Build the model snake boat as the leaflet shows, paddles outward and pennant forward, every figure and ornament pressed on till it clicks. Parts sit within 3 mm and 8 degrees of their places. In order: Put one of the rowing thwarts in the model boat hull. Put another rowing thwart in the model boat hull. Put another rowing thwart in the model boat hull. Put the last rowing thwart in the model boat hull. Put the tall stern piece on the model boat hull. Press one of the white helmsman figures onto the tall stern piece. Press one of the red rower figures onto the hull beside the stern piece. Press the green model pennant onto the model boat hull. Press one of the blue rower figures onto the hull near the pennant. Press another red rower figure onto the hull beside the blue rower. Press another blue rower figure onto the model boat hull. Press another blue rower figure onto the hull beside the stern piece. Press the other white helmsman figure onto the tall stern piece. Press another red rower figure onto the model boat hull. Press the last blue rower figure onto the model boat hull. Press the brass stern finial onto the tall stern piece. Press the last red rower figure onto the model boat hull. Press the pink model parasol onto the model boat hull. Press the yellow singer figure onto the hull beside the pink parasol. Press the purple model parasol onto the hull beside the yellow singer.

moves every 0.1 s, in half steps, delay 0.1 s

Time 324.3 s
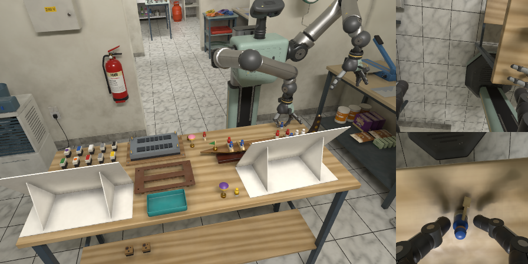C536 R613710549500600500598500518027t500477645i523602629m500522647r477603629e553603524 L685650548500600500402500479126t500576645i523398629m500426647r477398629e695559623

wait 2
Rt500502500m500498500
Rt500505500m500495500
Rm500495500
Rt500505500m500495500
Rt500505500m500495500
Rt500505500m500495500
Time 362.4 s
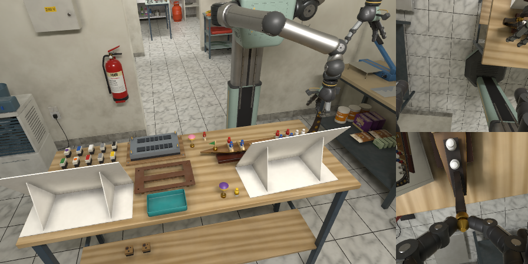C536 R641666509501600505491495599009t500487644i523586642m500513645r477577645e576567532 L685592548500600500402500479126t500576645i523398629m500426647r477398629e695501623

R497514503
hold
R497514503
Rt500522489m500467481
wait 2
R497512503
R497508503
R497506503
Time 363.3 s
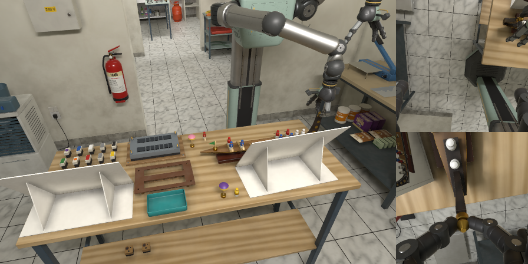C536 R642666509501600505491495599008t500487644i523586642m500513645r477577645e576568532 L685592548500600500402500479126t500576645i523398629m500426647r477398629e695501623

R497504503
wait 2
Rt500517492m500473487r500500501
Rt500511495m500481492
Rt500508497m500486495
Rt500506498m500490496r500499500
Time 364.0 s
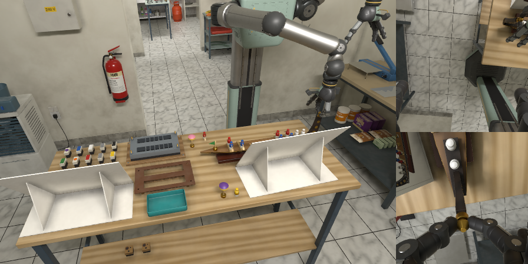C536 R642666509501600505491495599011t500486644i523586642m500514646r477577646e576567532 L685592548500600500402500479126t500576645i523398629m500426647r477398629e695501623

R497502503t500504499m500493498
Rt500503499i500502499m500494498r500503498
R497500503t500502500i500504498m500495499r500507497
Ri500505496m500496499r500509495
R497498503t500502500i500507495m500497500r500510495
Rt500502500i500507494r500509495
R497498503t500501500i500508494m500497500r500508495
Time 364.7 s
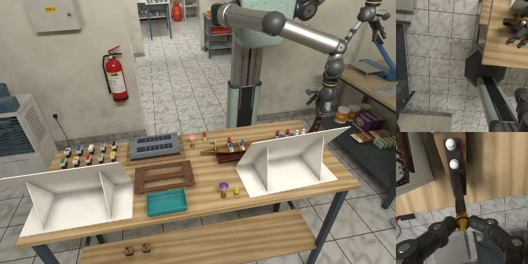C536 R642666509501600505491495599012t500485645i523592638m500515647r477588640e576567532 L685592548500600500402500479126t500576645i523398629m500426647r477398629e695501623

Ri500506495m500498499r500506496
Ri500506495r500505496
Ri500506495r500505497
Rr500504497
hold
